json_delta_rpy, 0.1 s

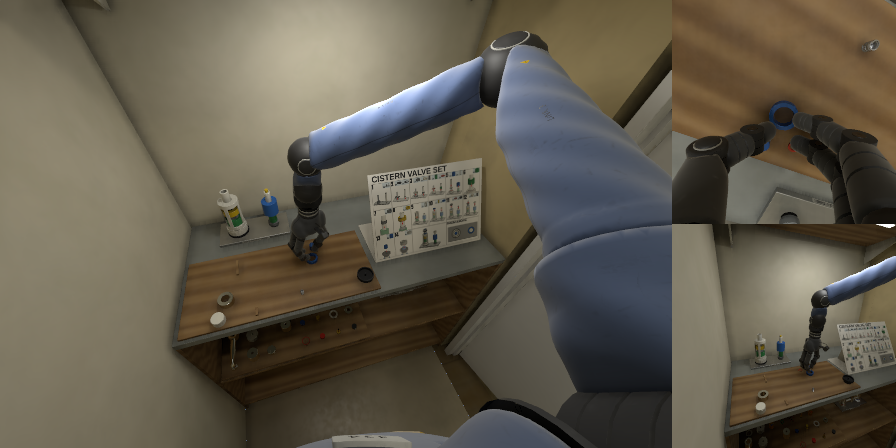R 697 -39 875, 5 5 -100, -43 90 2, 18, tips 0 -21 176, 15 20 179, -15 19 178. Camera 138 -20 1539, 70 -14 -70, -19 -98 0

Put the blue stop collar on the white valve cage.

{"arm": {"position": {"x": 0.1, "y": -0.3, "z": -1.5}}}
